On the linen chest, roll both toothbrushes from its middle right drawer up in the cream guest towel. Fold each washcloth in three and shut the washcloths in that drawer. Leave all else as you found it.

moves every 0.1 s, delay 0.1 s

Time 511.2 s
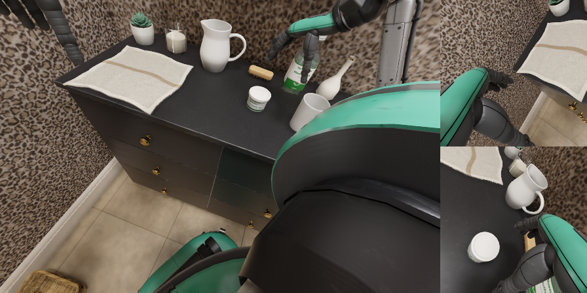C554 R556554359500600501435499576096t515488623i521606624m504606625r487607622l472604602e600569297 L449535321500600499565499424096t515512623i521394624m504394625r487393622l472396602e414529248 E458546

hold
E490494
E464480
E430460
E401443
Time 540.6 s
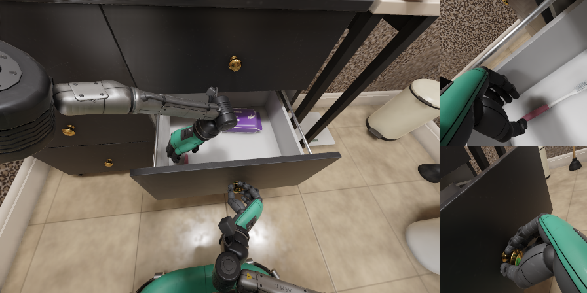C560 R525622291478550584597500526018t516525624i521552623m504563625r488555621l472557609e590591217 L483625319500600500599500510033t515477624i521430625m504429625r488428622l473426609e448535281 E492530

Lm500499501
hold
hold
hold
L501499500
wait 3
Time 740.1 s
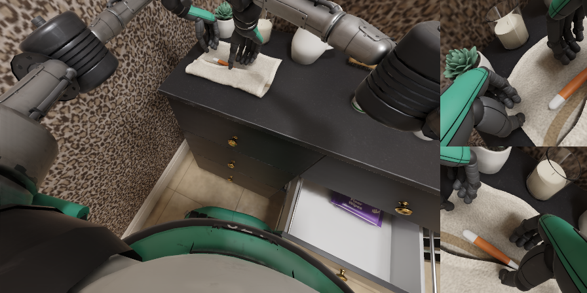C564 R509592375473595484548527583046t515516624i521578625m504577625r487579622l472580609e560538292 L491596401512598483418501443015t515469625i521438626m504439625r488438621l473435609e441544318 E514555

R496500493
R496501493 Lm499494503
R496501493 Lm500493502
R496501492
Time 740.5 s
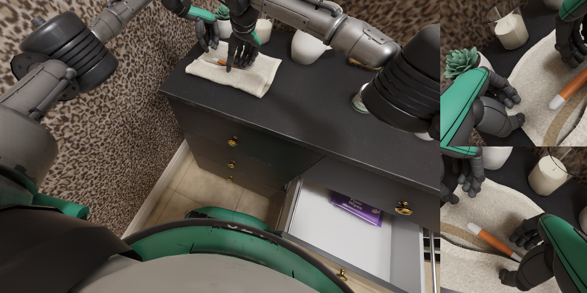C564 R508592372473595484548527583046t515516624i521578625m504577625r487579622l472580609e563539291 L491596401512598484418501443016t515469625i521438626m504439625r487437622l473435609e441544318 E514555

R496500493 Lt499499499
R497501494
R498501495499500501500 Lr500497501
R498501497 Lm499495503
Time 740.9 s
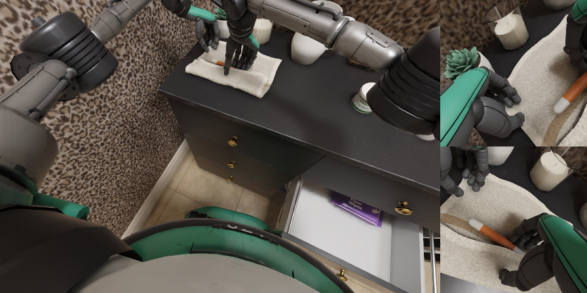C564 R506592369473595485548527583046t515516624i521578625m504577625r487579622l472580609e565539291 L491596401512598484418501443016t515468624i521438626m504437625r487437622l473435609e441544318 E514555

R498500499 Lt500501501
R499500500500500500500
hold
Lr499498501
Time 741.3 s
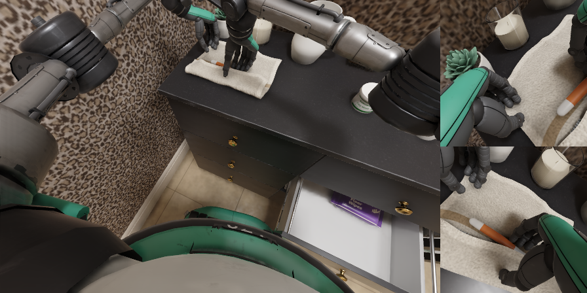C564 R505592368473595484548528583046t515516624i521578625m504577625r487579622l472580609e565540291 L491596401512598484418501443016t514468624i521438626m504438625r488437622l473435609e441544318 E514555

hold
hold
hold
Lt501501500r500499501
R499501502
